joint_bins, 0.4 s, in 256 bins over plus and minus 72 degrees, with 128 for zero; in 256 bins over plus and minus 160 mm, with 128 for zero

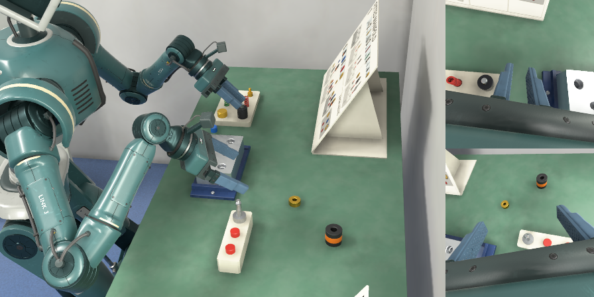R joints 26 55 -14 136 -137 86 39, 467 -265 1035, 76 9 -64, 11 -99 0, 110. L joints 24 25 -23 127 -154 88 19, 491 137 962, 68 -27 -68, -37 -93 0, 22. Torso joints 388. Base. Camera 460 -1263 1799, -1 82 -58, 100 -4 -8

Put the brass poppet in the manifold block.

128 128 128 128 128 128 128 255 120 140 146 123 129 121 131 51 128 128 128 128
